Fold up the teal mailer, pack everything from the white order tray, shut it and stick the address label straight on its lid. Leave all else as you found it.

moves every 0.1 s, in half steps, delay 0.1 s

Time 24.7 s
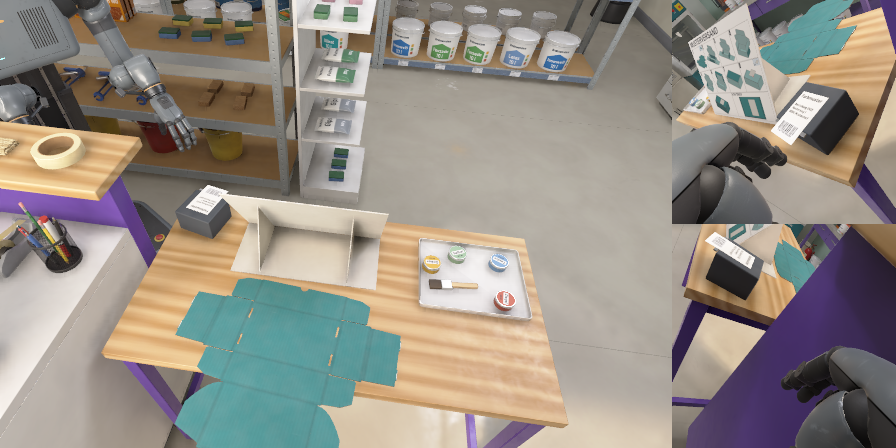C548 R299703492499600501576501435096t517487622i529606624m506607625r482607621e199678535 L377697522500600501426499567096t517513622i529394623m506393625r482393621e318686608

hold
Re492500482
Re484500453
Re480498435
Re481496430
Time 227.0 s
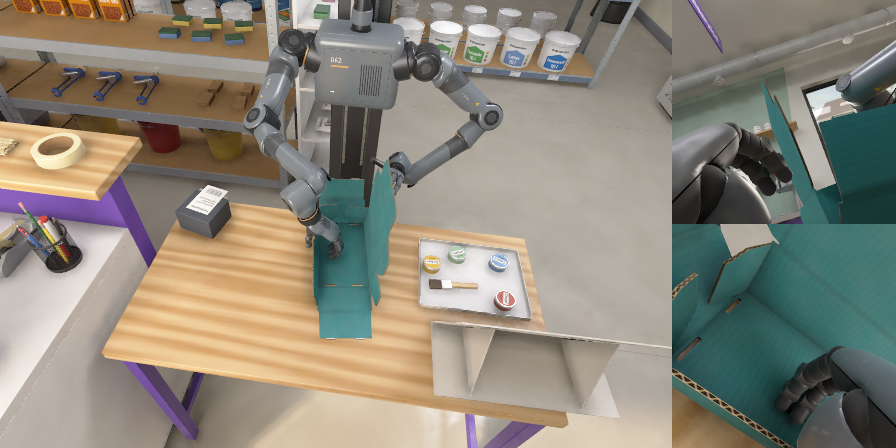C548 R497732444478598501598522498050t516513624i527580625m506580625r484580621e451680521 L544725491458537417490589545060t517492623i527415624m506415624r484415621e641691559

L464498521469482493500
L456498516472482493500
L452498514472480493500
Rt500501500 L452498514472480493500
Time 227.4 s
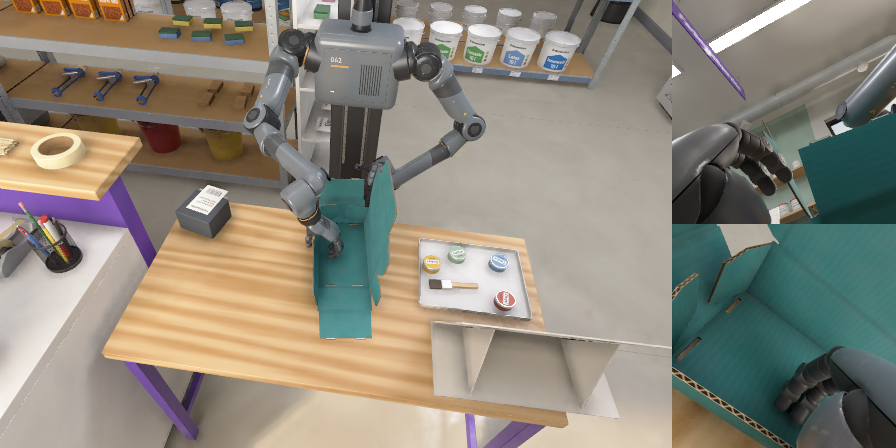C548 R497732444478598501598522498050t517513624i527580625m506580625r484580621e451680521 L537724496472518406491597521060t517492623i527415624m506415624r484415621e630704561

L449498512472482493500
L440498499472482493500
L428498488475482492500
L422496482476482493500
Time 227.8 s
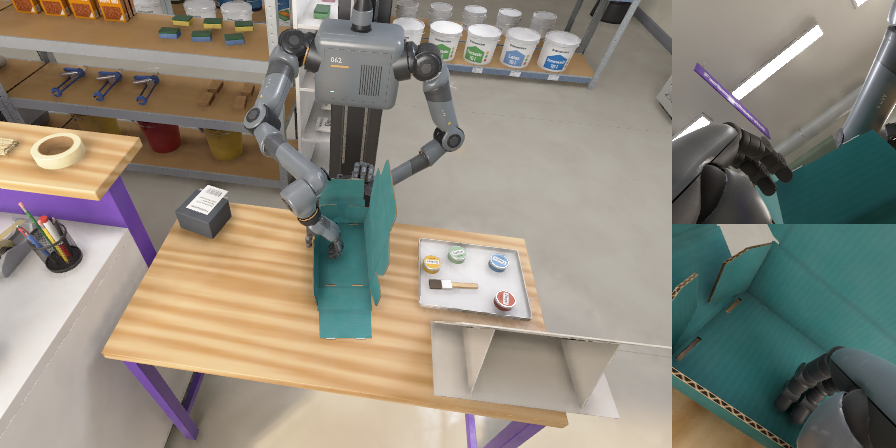C548 R497732444478598501597522498049t517513624i527580625m506580625r484580621e451680521 L525722497487497401495600498060t517492623i527415624m506415624r484415621e614715560

L428494481478484494500
L456496488487492495500
L484500495
L501502498
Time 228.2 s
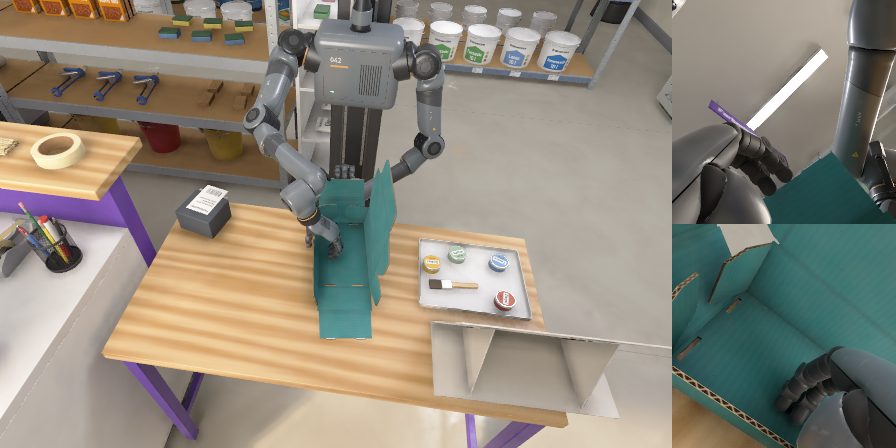C548 R497732444478598501598522498049t517514624i527580625m506580625r484580621e451680521 L513721494496484401500599484060t517492623i527415624m506415624r484415621e596720555

hold
hold
hold
R503512499i500496501m500494500r500495500 L501502482497498501500t500505500i500495500m500494500r500495500
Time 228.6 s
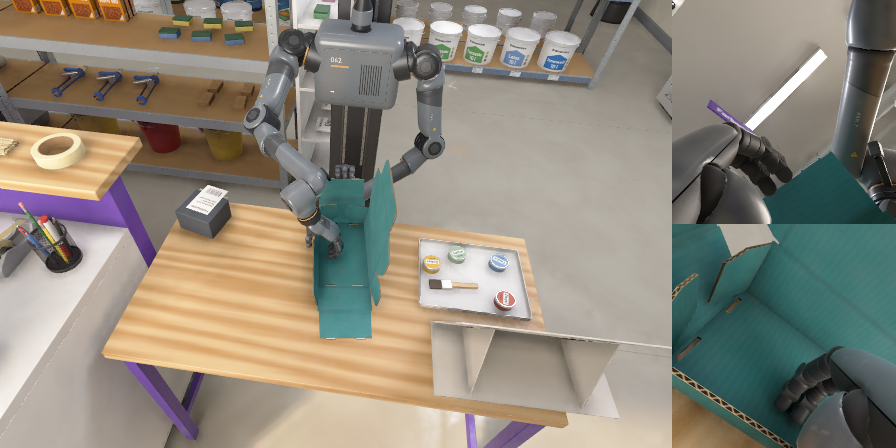C548 R497732444478598501598522498049t517514624i527580625m506580625r484580621e451680521 L513721494496484401500599484060t517492623i527415624m506415624r484415621e596720555

R506512501i500495500 L503502467492494502500
R507512500i500495500r500495500 L504500463492494502500
R505510499t500507499m500500499r500495500 L504498465496494500500m500499500
Rm500501499 L502494473507496500500
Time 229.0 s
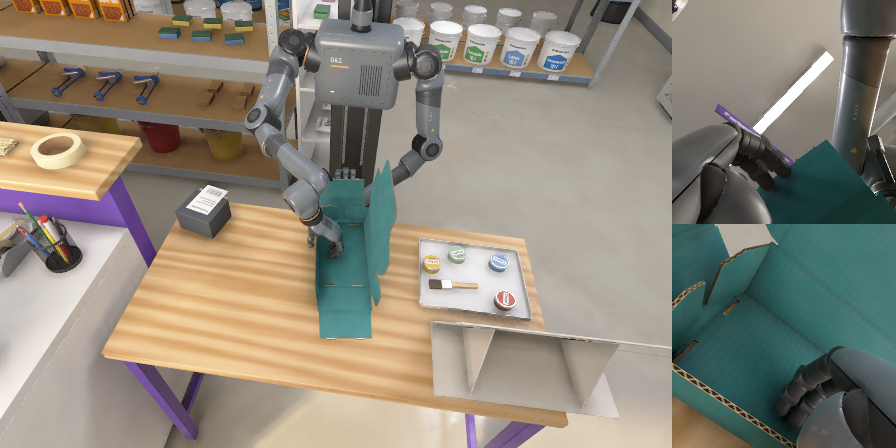C548 R499732444478598501598522498044t517514624i526574624m506574625r485575621e451680521 L514721488500479402500598479070t517496623i527410624m506410624r484410621e593720552

Rt500509499i500498500m500499499r500495500 L502486478521500501500
R498508499m500497500 L501484479530500501500
Rt500505500i500498500r500497500 L500486481531500499500
Rt500504500i500497500m500497500r500498500 L500488481529502498500
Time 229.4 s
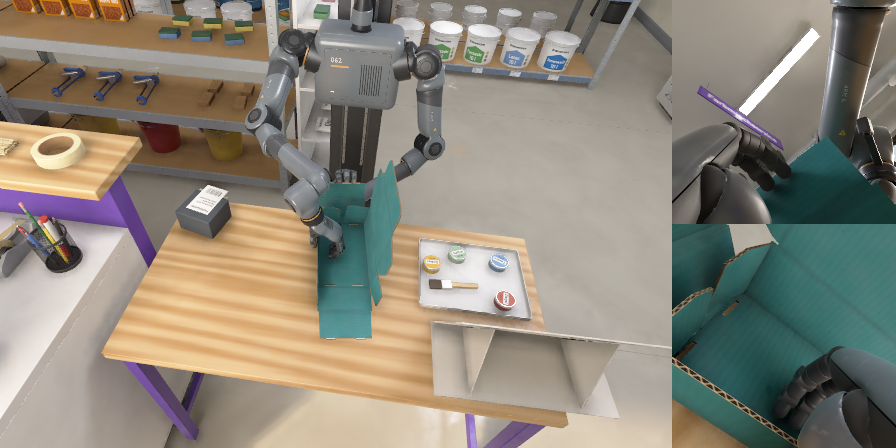C548 R499733444478597501597522498034t517522623i526572624m506573624r485570621e452680521 L514718483501495400499600495070t517497623i528410624m506410624r484410621e596720553

Rt500505500i500496500m500497500r500497500 L501490479528500500500
Rt500505500i500496500m500497500 L501488479528500500500
Rt500505499i500496499m500497500r500497500 L501488479530500501500
Rt500503500i500497500r500497500 L501490479530500501500
